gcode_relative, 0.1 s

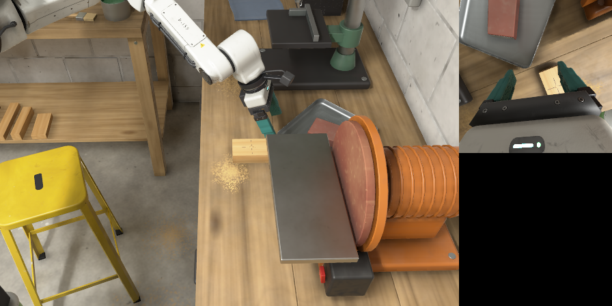R 422 -622 84, -10 -40 -91, -98 22 1, 86. Camera -388 -489 841, 68 -2 -73, -2 -100 0

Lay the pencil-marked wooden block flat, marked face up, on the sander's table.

G91 G1 X-8.9 Y19.0 Z1.9 A0.8 B-0.3 C2.9 S85.9
